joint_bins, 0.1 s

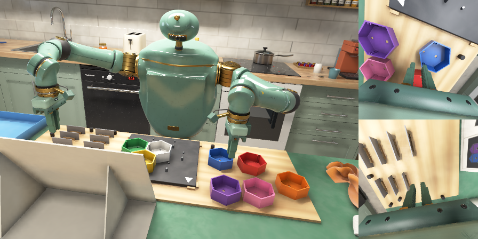R joints 133 53 -118 86 -106 105 -95, 567 -361 116, 0 1 -100, 100 0 0, 14. L joints 96 47 -69 100 135 -133 17, 538 251 85, 0 -1 -100, -99 -12 0, 18. Torso joints 207. Base. Camera 1271 144 531, -90 -9 -42, -13 99 6

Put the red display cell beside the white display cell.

128 128 128 128 128 128 128 32 118 133 140 127 127 122 106 42 128 128 128 128
